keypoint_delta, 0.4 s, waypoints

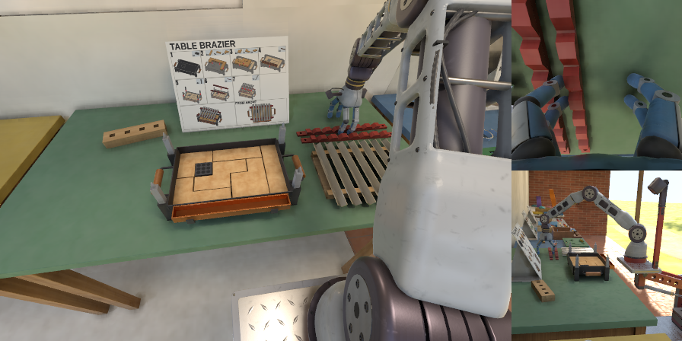R 330 488 668, -1 100 0, -13 0 99, 90, tips 18 -53 147, 18 53 147, -18 53 147, -18 -53 147. Base. Camera 503, 0 76 65, 100 0 0

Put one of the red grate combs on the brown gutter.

R500500496499501505501500494t500501500i500495500m500495500r500501500 B500500500
